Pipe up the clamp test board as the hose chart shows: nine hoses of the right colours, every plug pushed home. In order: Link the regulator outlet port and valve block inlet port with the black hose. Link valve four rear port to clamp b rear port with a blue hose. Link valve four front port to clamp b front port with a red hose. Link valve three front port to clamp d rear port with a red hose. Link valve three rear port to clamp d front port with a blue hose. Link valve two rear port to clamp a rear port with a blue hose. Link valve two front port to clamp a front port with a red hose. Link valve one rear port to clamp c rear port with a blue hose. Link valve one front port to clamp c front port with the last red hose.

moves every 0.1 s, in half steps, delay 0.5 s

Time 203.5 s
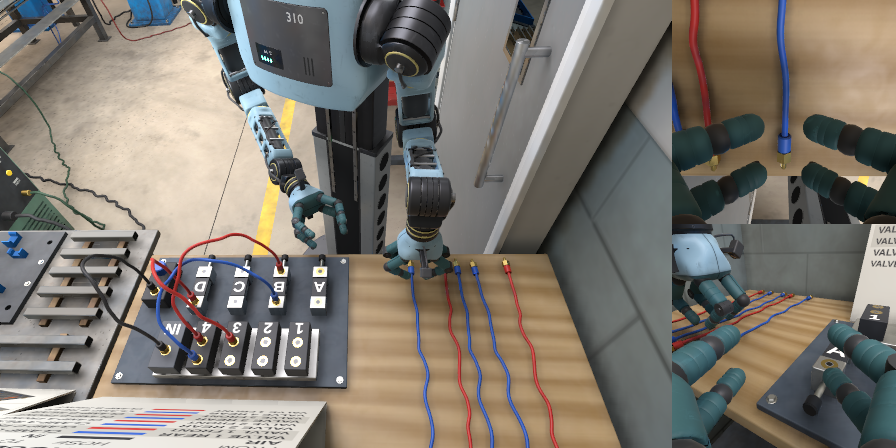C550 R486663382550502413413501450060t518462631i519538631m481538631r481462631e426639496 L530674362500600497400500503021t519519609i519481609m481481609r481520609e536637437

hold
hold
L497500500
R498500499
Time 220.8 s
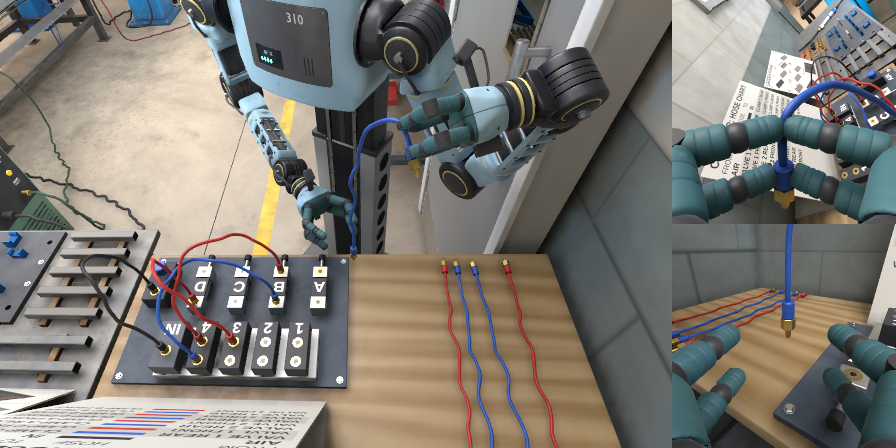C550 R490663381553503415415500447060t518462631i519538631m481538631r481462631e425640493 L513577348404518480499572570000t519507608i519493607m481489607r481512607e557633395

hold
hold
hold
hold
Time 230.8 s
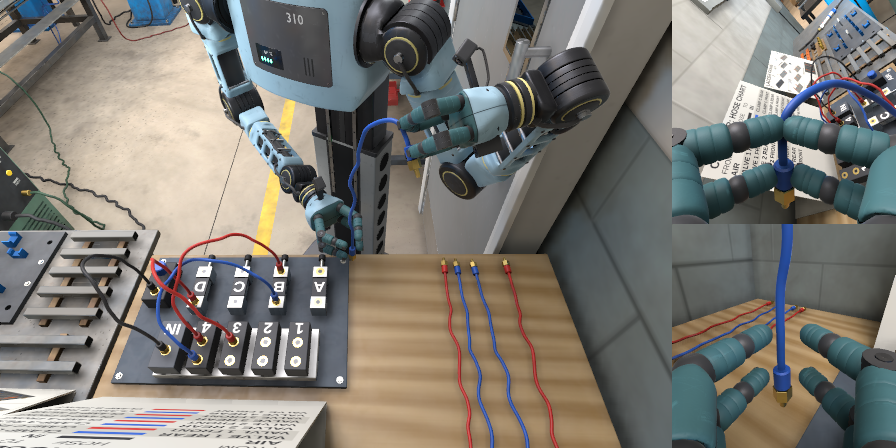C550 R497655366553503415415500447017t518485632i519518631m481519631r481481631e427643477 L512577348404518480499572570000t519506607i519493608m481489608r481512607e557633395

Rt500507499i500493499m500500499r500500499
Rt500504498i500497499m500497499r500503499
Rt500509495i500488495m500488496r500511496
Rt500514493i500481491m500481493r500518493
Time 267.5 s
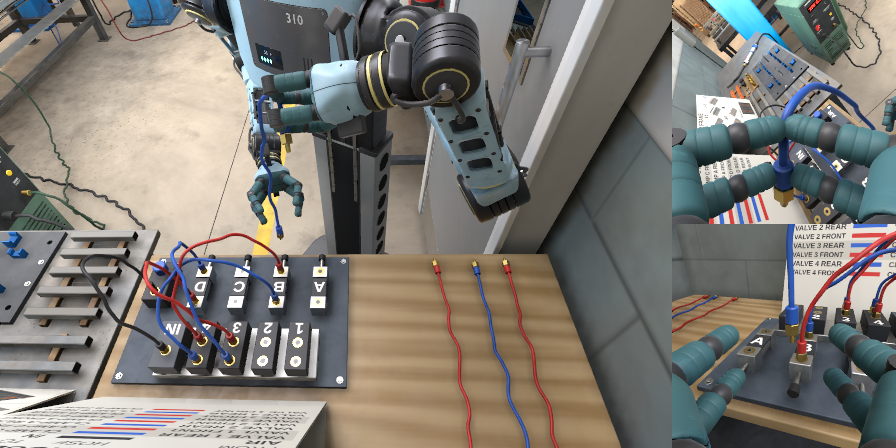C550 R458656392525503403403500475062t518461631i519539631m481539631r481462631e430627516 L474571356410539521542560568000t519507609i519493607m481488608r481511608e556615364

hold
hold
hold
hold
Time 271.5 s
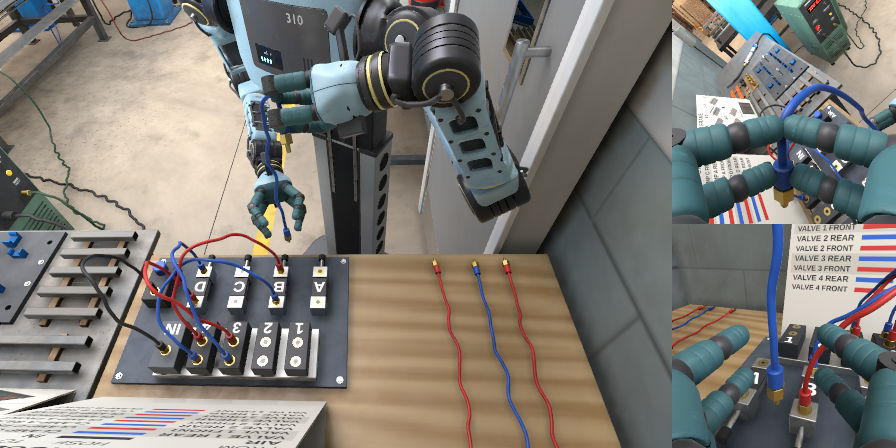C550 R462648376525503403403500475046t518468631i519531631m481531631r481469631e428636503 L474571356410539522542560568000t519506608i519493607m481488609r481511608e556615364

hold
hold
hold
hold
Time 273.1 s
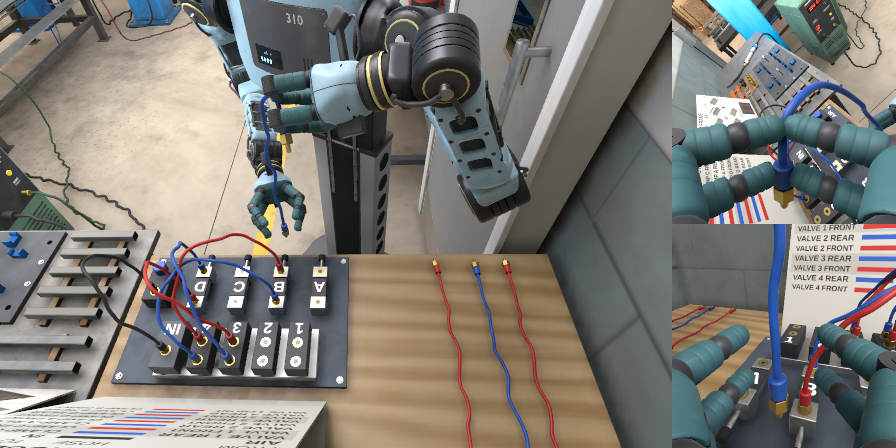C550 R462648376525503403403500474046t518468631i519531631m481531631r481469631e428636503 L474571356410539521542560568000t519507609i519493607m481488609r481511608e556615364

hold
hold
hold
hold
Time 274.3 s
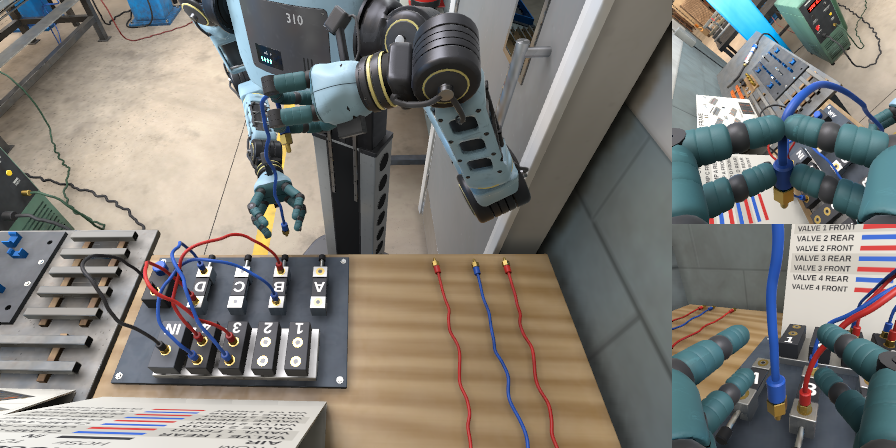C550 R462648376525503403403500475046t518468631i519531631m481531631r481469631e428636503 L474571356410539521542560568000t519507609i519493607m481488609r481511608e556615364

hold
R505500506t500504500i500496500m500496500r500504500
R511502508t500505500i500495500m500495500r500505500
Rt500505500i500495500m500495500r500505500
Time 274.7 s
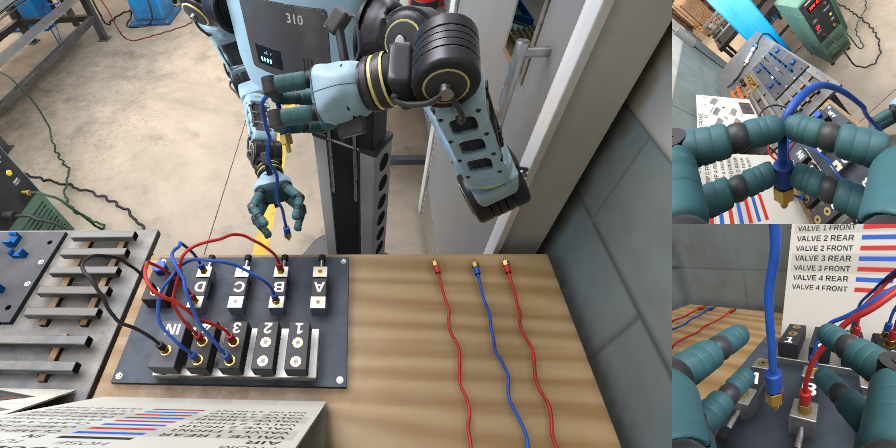C550 R462648376525503403403500475046t518468631i519531631m481531631r481469631e428636503 L474571356410539522542560568000t519507609i519493607m481488609r481511608e556615364

Rt500505500i500495500m500495500r500505500
Rt500505500i500494500m500495500r500505500
Rt500505500i500494500m500495500r500506500
Rt500505500i500494500m500495500r500505500
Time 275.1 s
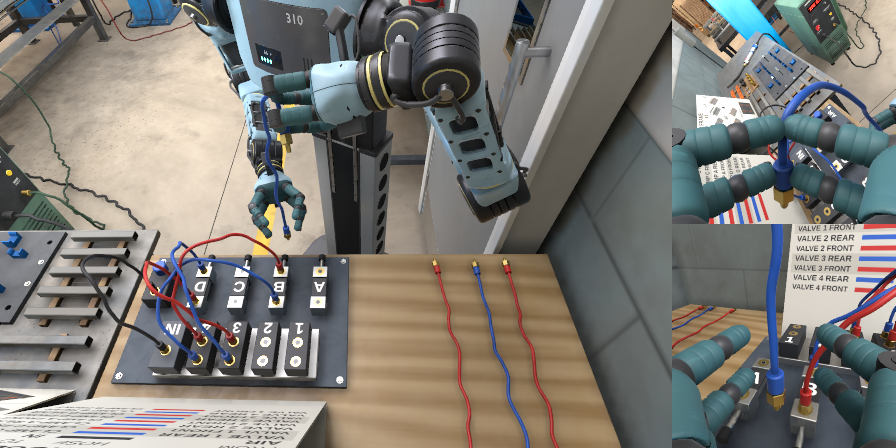C550 R462649377525503403403500475043t518470631i519529631m481530631r481470631e428636503 L474571356410539521542560568000t519507609i519493607m481488609r481511608e556615364

Rt500505500i500494500m500495500r500505500
Rt500505500i500494500m500495500r500505500
Rt500505500i500494500m500495500r500505500
Rt500505500i500494500m500495500r500505500
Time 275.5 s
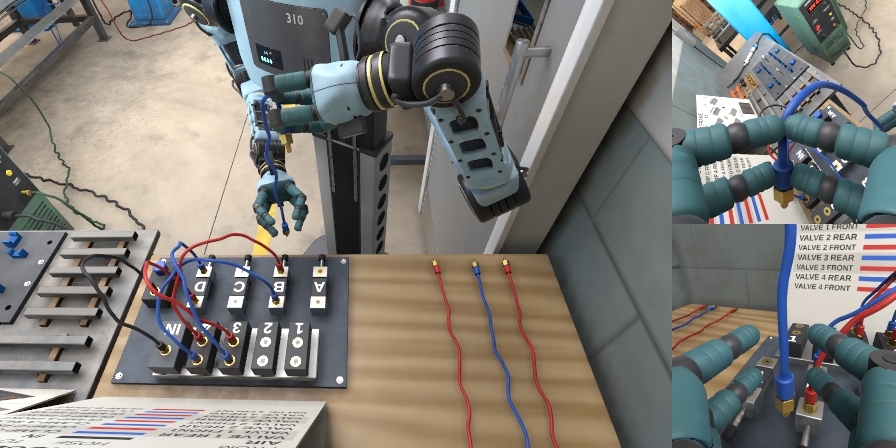C550 R463649377525503403403500475031t518477631i519523631m481524631r481476631e429636503 L474571356410539521542560568000t519507609i519493607m481488609r481511608e556615364

Rt500505500i500494500m500495500r500505500
Rt500505500i500494500m500495500r500505500
Rt500505500i500494500m500495500r500505500
Rt500505500i500494500m500499500r500501500
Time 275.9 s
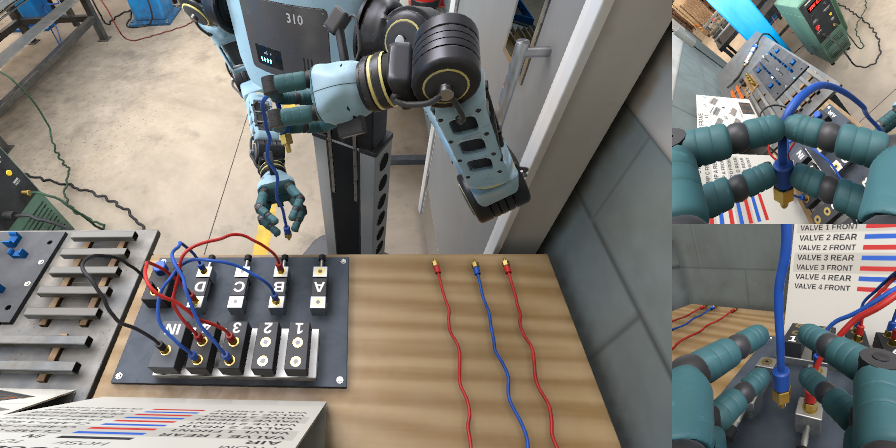C550 R463649377525503403403500474018t518483631i519516631m481518631r481482631e429636503 L474571356410539521542560568000t519507609i519493607m481488609r481511608e556615364

Rt500506499i500494499m500500499
Rt500507499i500493499m500500499
Rt500504498i500496498m500497499r500504498
Rt500508496i500488494m500489496r500511495
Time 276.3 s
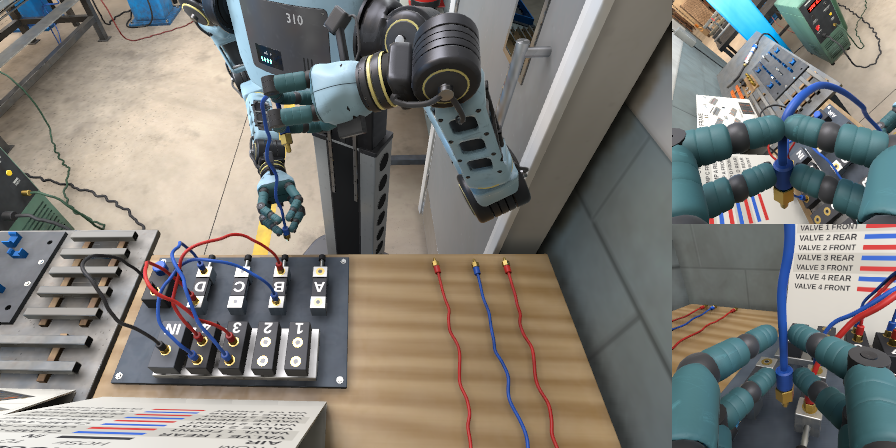C550 R463649377525503403403500475006t518488631i519511631m481514631r481486631e429636503 L474571356410539521542560568000t519507609i519493607m481488609r481511608e556615364

Rt500513493i500480490m500482493r500518492
Rt500516492i500477488m500478490r500522490
hold
hold
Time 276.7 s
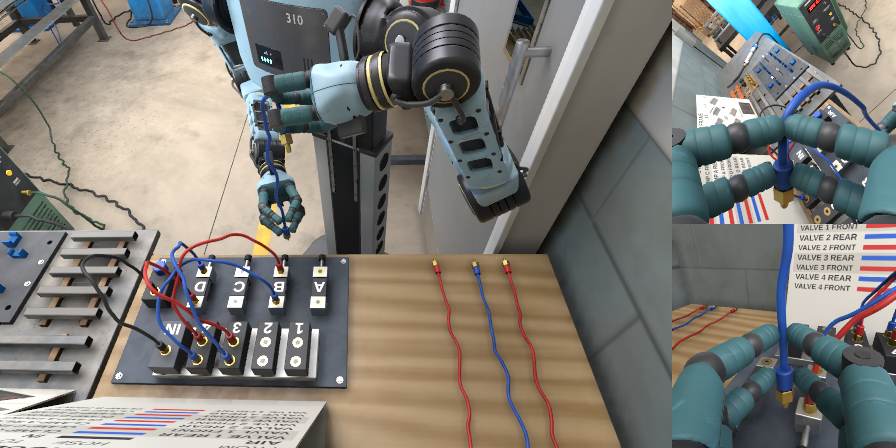C550 R463649377525503403403500474003t518490633i519509633m481514631r481487632e429636503 L474571356410539521542560568000t519507609i519493607m481488609r481511608e556615364

hold
hold
R514504500502498501500 L491520489506500502500
R530508496504494501500 L482542473512498504500
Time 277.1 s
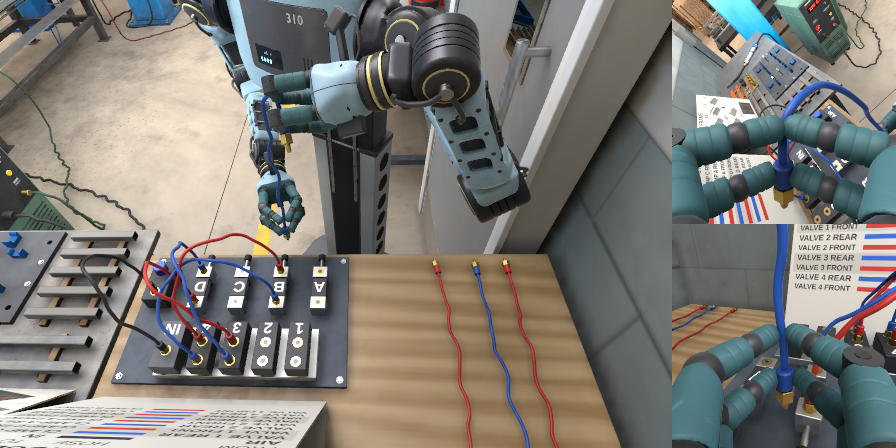C550 R463649377525503403403500474002t518490632i519508632m481512631r481489631e429636503 L474571356410539521542560568000t519507609i519493607m481488609r481511608e556615364

R546512491504490501500 L472568456521496505500
R555514485504488501500 L469586444525494506500
R558516477504488501500 L463604435530492506500
R556518473506488502500 L462616429534490507500
R552516468504490501500 L462624429536488508500
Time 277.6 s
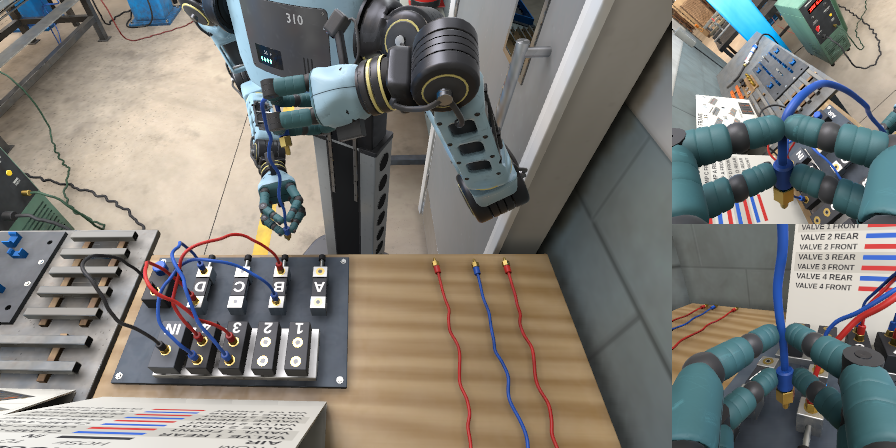C550 R465649377526504404403500474002t518490632i519508632m481512631r481489631e430636503 L473573355410538522542559569000t519507609i519493607m481488609r481511608e556616365

R545516463504492501500 L463628427536486508500
R536514457501494498500 L465630431536482508500
R526514452 L468632434534480507500
R517514448498498499500 L471632438533478509500
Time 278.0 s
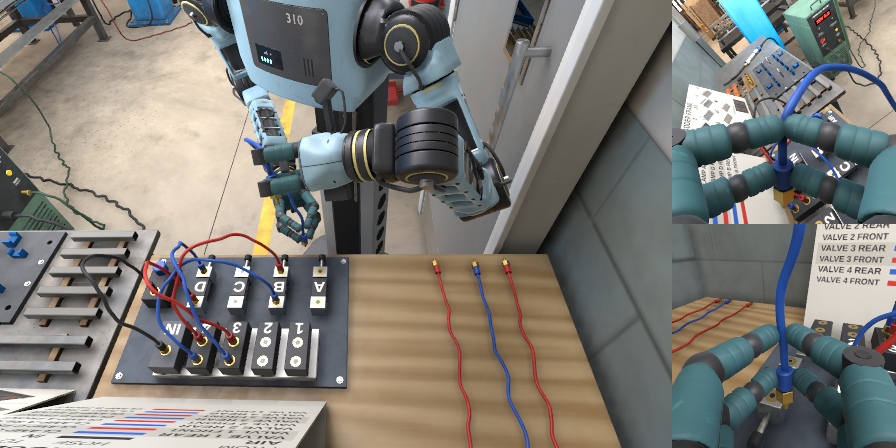C550 R474652374532506405405500468002t518490632i519508632m481512631r481489631e430638498 L468588345408531525538549579000t519507609i519493607m481488609r481511608e553624371

R509514445498500499500 L473632442532476510500
R500512444497502498500 L476628447529474511500
R492510445497504498500 L477622452527474510500
R487506449494506498500 L481610462523476509500
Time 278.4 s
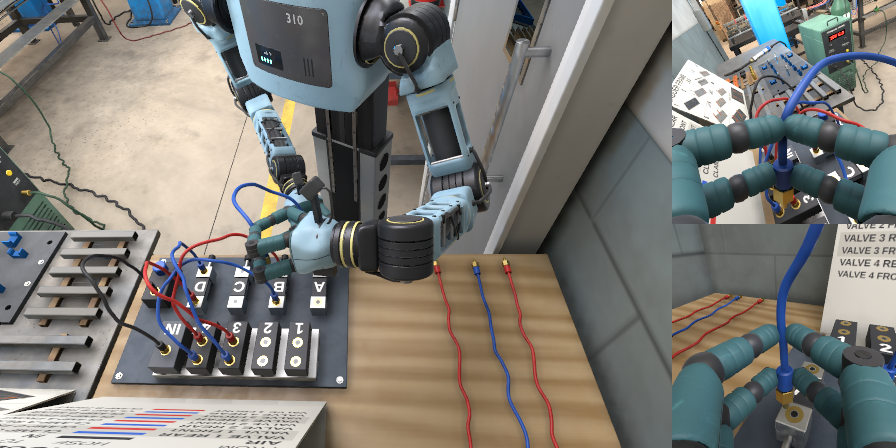C550 R482655366536508407407501464002t518490632i519508632m481512631r481489631e432641489 L461609332405520524529532590000t519507609i519493607m481488609r481511608e549631378

R484506457496506499500 L482598470519478508500
R484504464496506499500 L483582478514482505500
R485502472497506498500 L484570484509486504500
R488502482 L485554490506490502500
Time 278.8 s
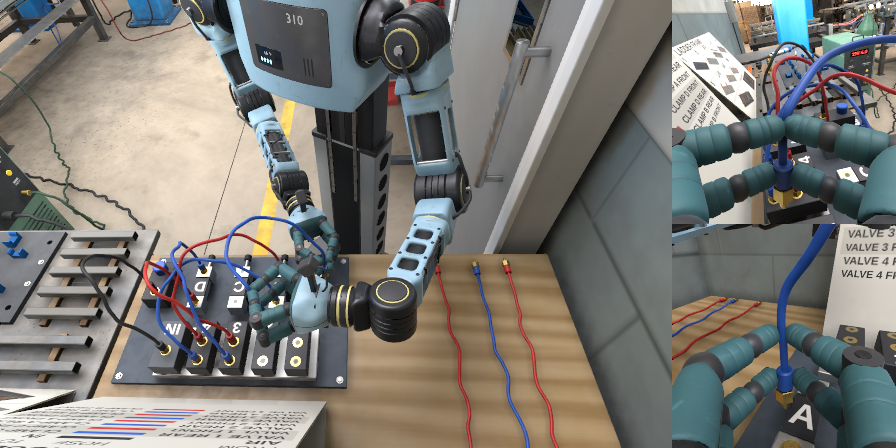C550 R483657358536507407407501464002t518490632i519508632m481512631r481489631e435642479 L457629323402511516517517597000t519507609i519493607m481488609r481511608e542635383

R494502488 L486540495
L491524499503496500500
hold
L498502503500498500500
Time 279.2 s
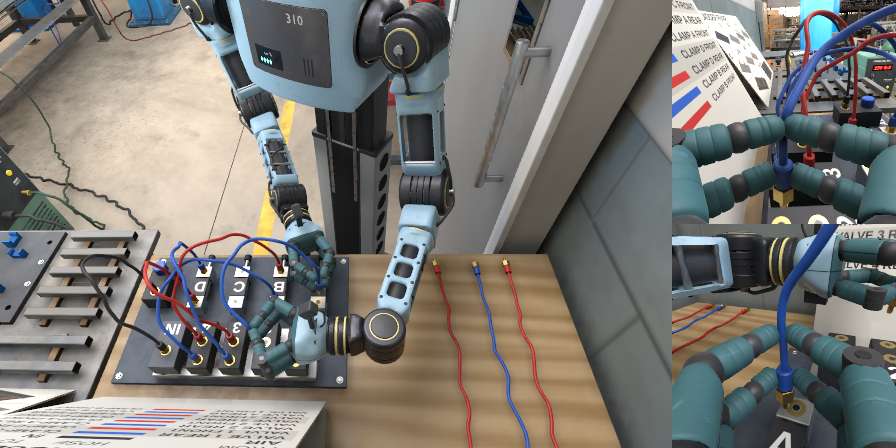C550 R481659349532503405405501468002t518490632i519508632m481512631r481489631e438642473 L454648316400503504504505600000t519507609i519493607m481488609r481511608e535638386

hold
hold
hold
hold
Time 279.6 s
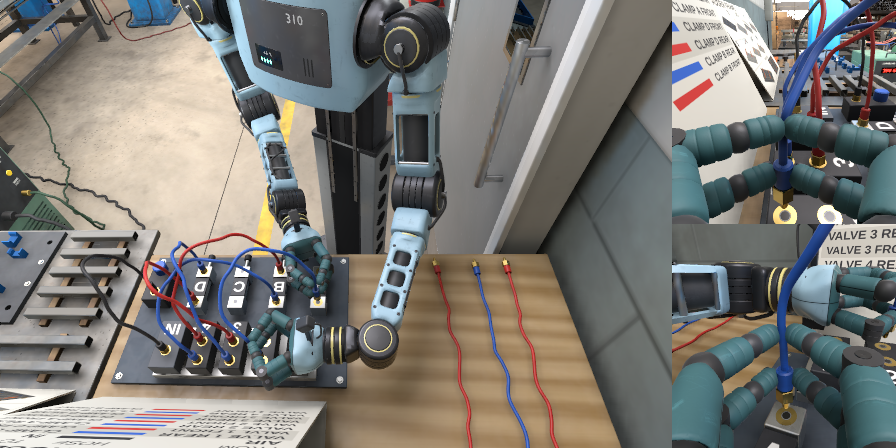C550 R479659346531502405405502469002t518490632i519508632m481512631r481489631e439642470 L452655314400502500500502600000t519507609i519493607m481488609r481511608e531638385

hold
L499496504
hold
hold
L500498503
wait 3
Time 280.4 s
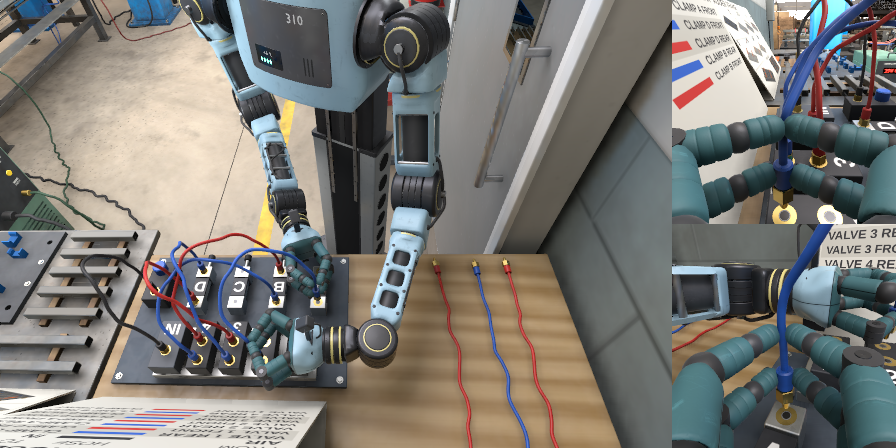C550 R479659346531502405405502469002t518490632i519508632m481512631r481489631e440642470 L452655314400502500500502600000t519507609i519493607m481488609r481511608e531638386

hold
R498502503e492500497
R498506503e491500496
R498508503
R498506503
R500506503
R500506503
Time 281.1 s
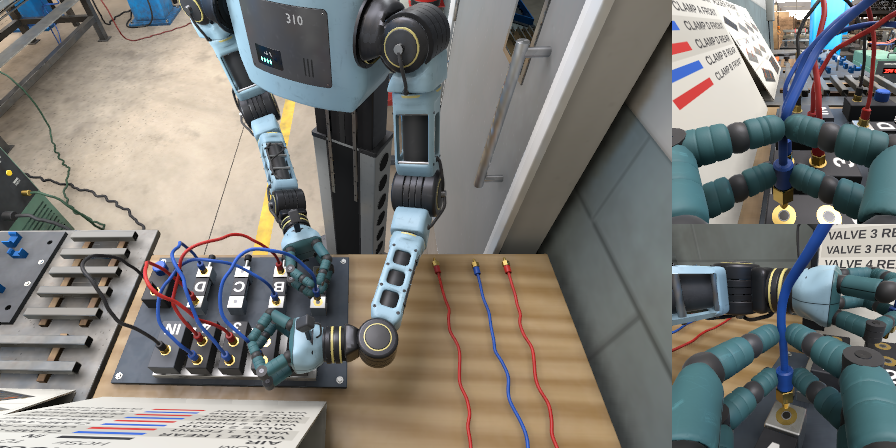C550 R479659346531502405405502469002t518490632i519508632m481512631r481489631e440642470 L452655314400502500500502600000t519507609i519493607m481488609r481511608e531638386

R500508503
R499508502
hold
hold
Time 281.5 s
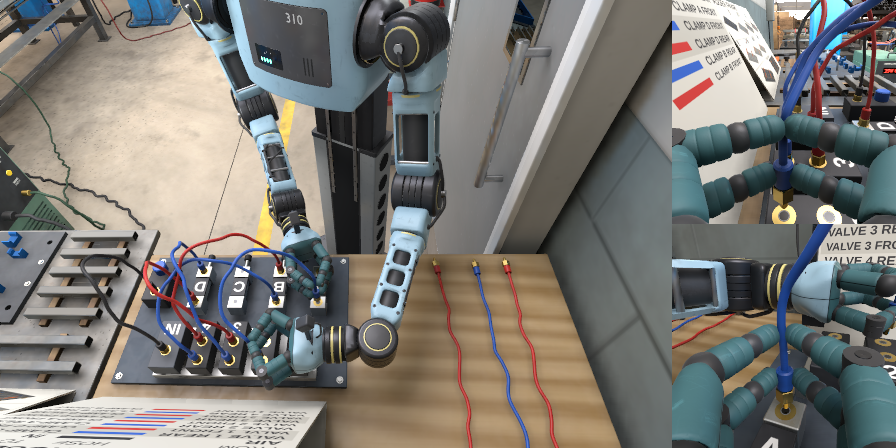C550 R479660346531502405405502469002t518490632i519508632m481512631r481489631e438642470 L452655314400502500500502600000t519507609i519493607m481488609r481511608e531638386

hold
L500502503t500493494i500509494m500511492r500490493
L502506501t500494496i500507496m500509494r500492495
L500508503t500495496i500505497m500508495r500493496
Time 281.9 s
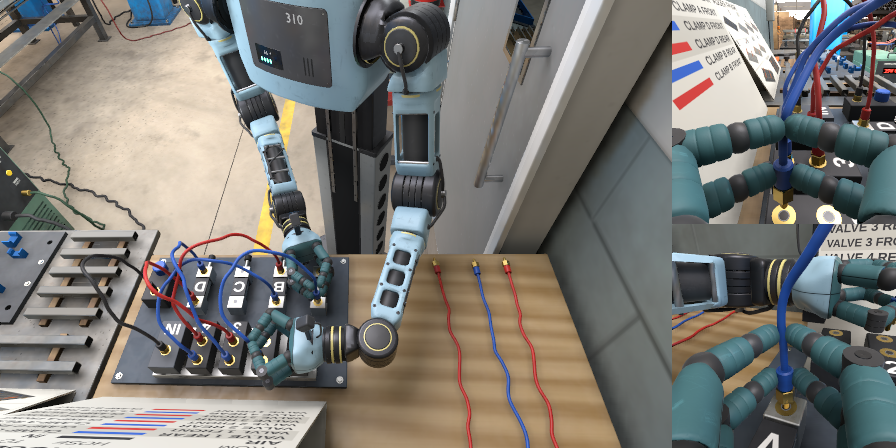C550 R479662346531502405405502469002t518490632i519508632m481512631r481489631e439641469 L452655314400502500500502600000t519507609i519493607m481488609r481511608e531638386

L499506502t500496497i500504498m500507496r500494497
L499506502m500506496r500495497
L499504502i500503498r500495497
L500506503m500505497r500496498
L500506503t500497498i500503499
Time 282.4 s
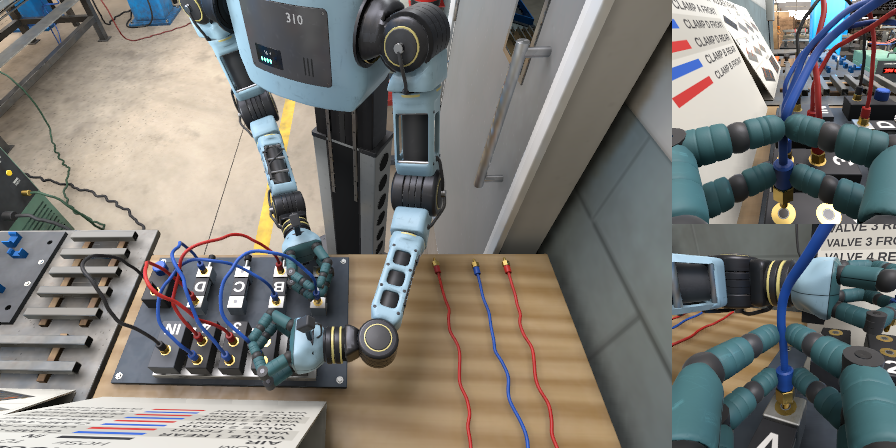C550 R479662346531502405405502469002t518490632i519508632m481512631r481489631e439641469 L452655314400502500500502600000t519507609i519493607m481488609r481511608e531638386

L500508503
L499508502i500502499
Lr500496498
hold
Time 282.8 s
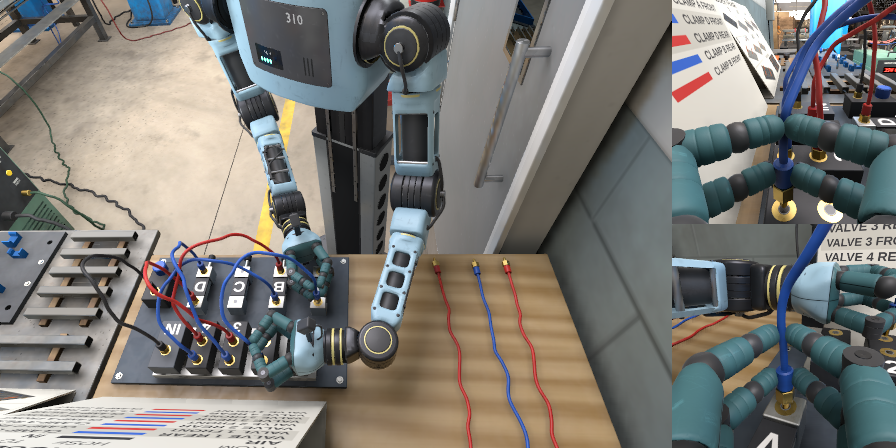C550 R479662346531502405405502469002t518490632i519508632m481512631r481489631e439641469 L452657314400502500500502600000t519507609i519492608m481488609r481512609e530638385

Lm500504497
hold
hold
R499502504t500523488i500468480m500470483r500530482 L500502503t500495496i500507495m500509493r500491494
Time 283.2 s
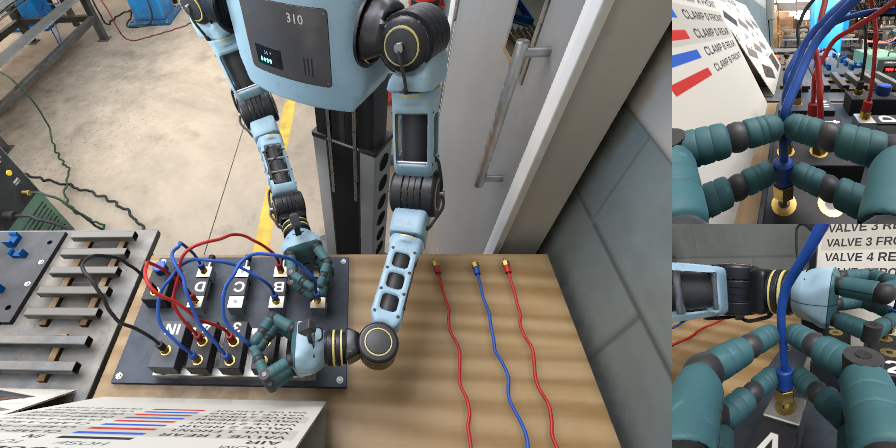C550 R479662346531502405405502469002t518490632i519508632m481512631r481489631e439641469 L452658314400502500500502600000t519507609i519492608m481488610r481512609e530638385

R499506504t500530481i500459468m500461472r500539471 L500506503t500491492i500514489m500516487r500485488
R499510504i500459467m500460471r500540470 L500508503t500487488i500518483m500521481r500480482
R498512503 L500512503
R499516502 L499516502
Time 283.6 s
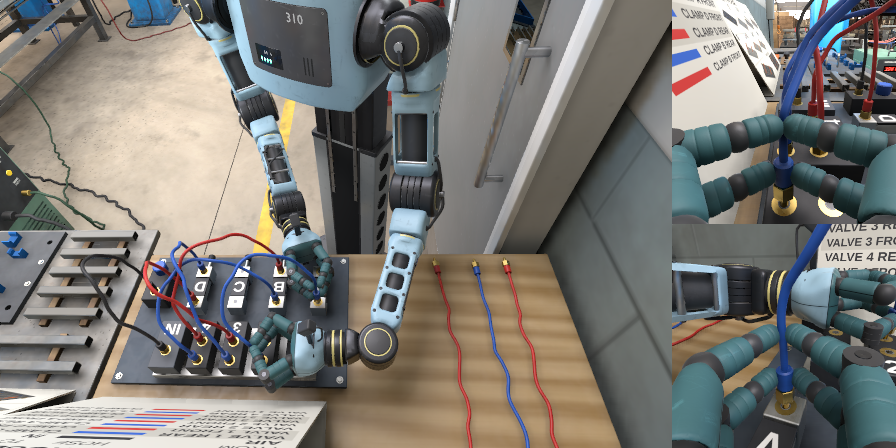C550 R479662346531502405405502469002t518490632i519508632m481512631r481489631e439641469 L452658314400502500500502600000t519507609i519492608m481488610r481512609e530638385

R499520502 L499520502
R499522502 L499522502
R499526502 L499524502
L497524500
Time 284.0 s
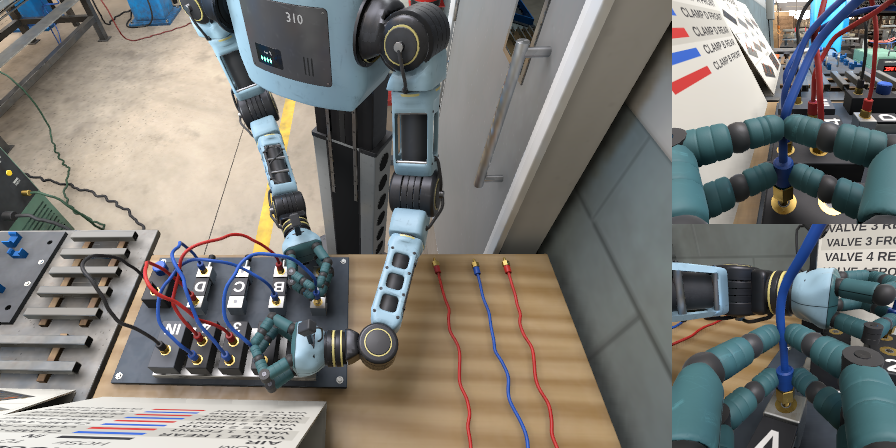C550 R479662347531502405405502469001t518490632i519508632m481512631r481490631e439641469 L452659314400502500500503600000t519506609i519493608m481489609r481510608e530638385

R498524499
hold
hold
R499510502 L497510500
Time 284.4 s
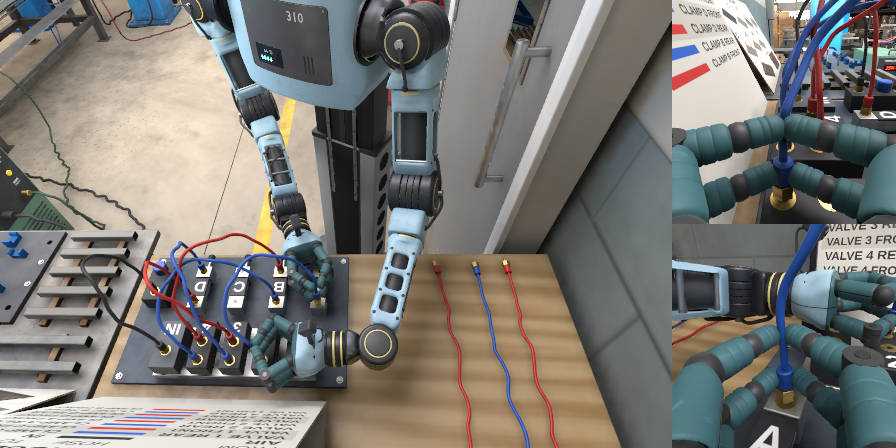C550 R479663347531500405405501469001t518490632i519507632m481512631r481490631e439641468 L452660315400502500500503600000t519506609i519493608m481489609r481510608e529638384

R499504502 L497504500
R499502502 L497500500
R499500502 L497498500
hold
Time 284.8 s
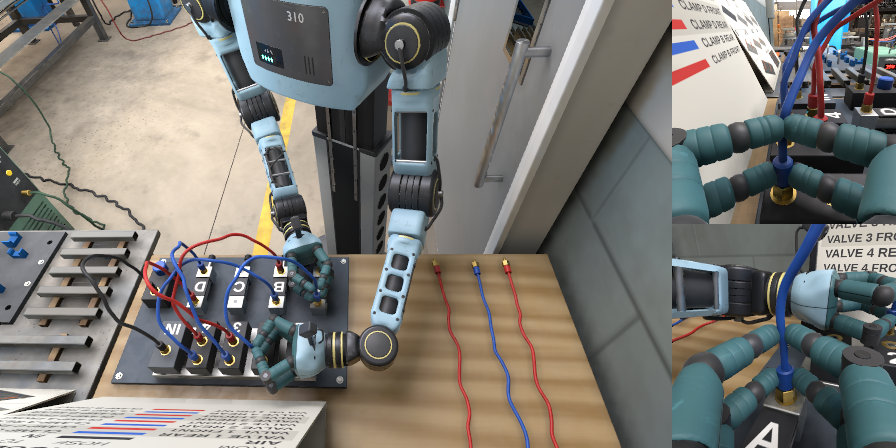C550 R479664347531500405405501469001t518490632i519507632m481512631r481490631e439641468 L452661315400502499500503600000t519506609i519493608m481489609r481510608e529637384

hold
hold
Rt500526484i500464473m500464476r500535475 Lt500489490i500515486m500518484r500483486
Rt500506495i500487491m500486492r500513492 Lt500498495i500506494m500509492r500492493
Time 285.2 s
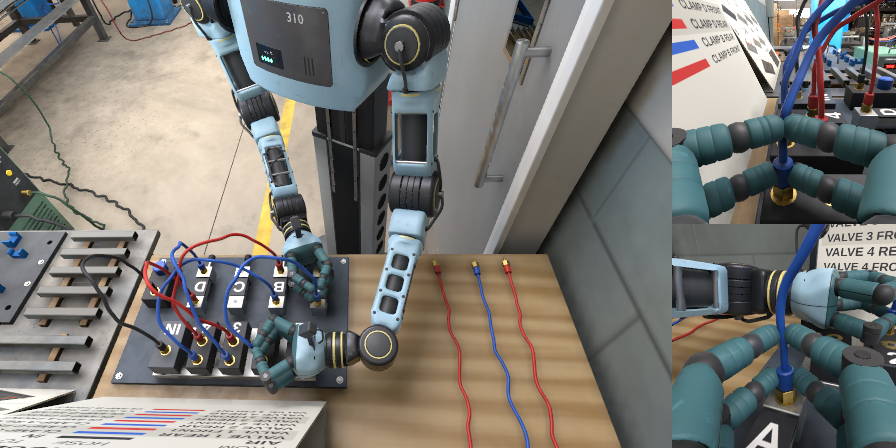C550 R479664347531502405405501469001t518490632i519507632m481512631r481490631e439641468 L452661314400503500500503600000t519506609i519493608m481489609r481510608e529638384

Rt500481500i500519500m500515500r500484500 Lt500509499i500493500m500497498r500504499
Rt500472500i500531500m500526500r500473500 Lt500512500i500488501m500492500r500508501
Rt500470500i500535500m500529500r500470500 Lt500513502i500486503m500492501r500509502
Rt500485499i500521499m500518500r500481500 Lt500507501i500489502m500493501r500508502
Rt500496500i500508499m500507500r500493500 L499498504t500502501i500496501m500497501r500503501
Ri500501500
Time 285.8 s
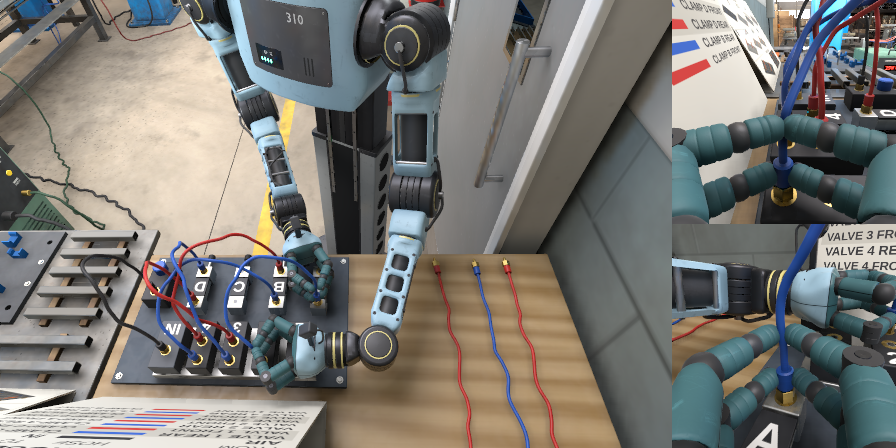C550 R479664347531502405405502469002t518490631i519508631m481512631r481489631e439641469 L452660314400502500500502600000t519507609i519493608m481489609r481511608e529638385

Ri500499500 Lt500499500i500501500m500501500r500499500
R499498502 Li500501500
Ri500499500
hold
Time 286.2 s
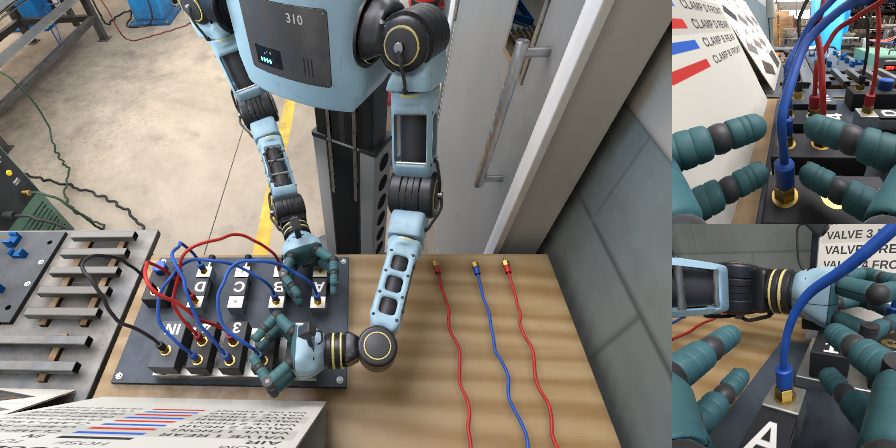C550 R479665347531502405405502469057t518462631i519536631m481535631r481465631e439641469 L452661314400502500500502600020t519519609i519482609m481482609r481518609e529638385

R499494504 L508496503500498497500
R499484504 L523490502500494497500
R499476509 L538488502500488493500
R497472510 L546486501499478487500
R497474515 L549490500500468483500
R497474518502498501500 L550492499502460477500
